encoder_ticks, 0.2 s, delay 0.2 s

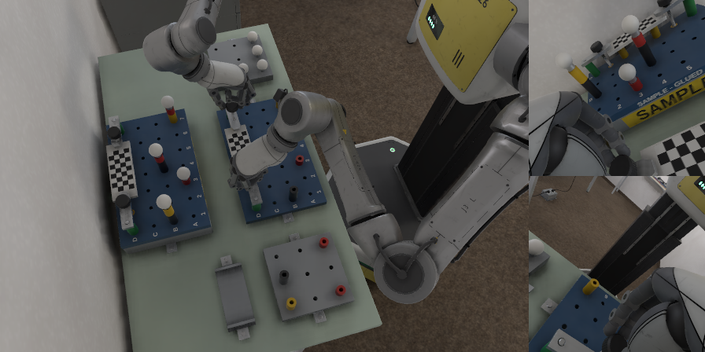R joints 76 37 -69 87 118 -100 -112, 570 -93 130, 0 7 -100, -100 4 0, 22, tips 15 30 134, 25 66 135, 7 72 135, -11 45 63. L joints 45 36 -62 124 19 -103 88, 571 94 90, 0 0 -100, -98 -18 0, 23, tips 15 -30 134, 26 -69 136, 6 -69 135, -11 -44 66. Torso joints 728. Base. Camera 656 526 946, -12 -44 -89, -96 26 0
2909,2467,1260,3040,3394,907,773,22,15,30,134,25,66,135,7,72,135,-11,45,63,2556,2454,1338,3459,2264,876,3052,23,15,-30,134,26,-69,136,6,-69,135,-11,-44,66,728,0,0,2048

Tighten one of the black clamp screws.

2888,2453,1239,3023,3368,929,749,7,14,36,133,26,66,135,7,68,135,-11,45,64,2554,2454,1337,3458,2263,876,3052,9,15,-35,133,26,-64,135,6,-68,135,-11,-44,65,729,0,0,2048
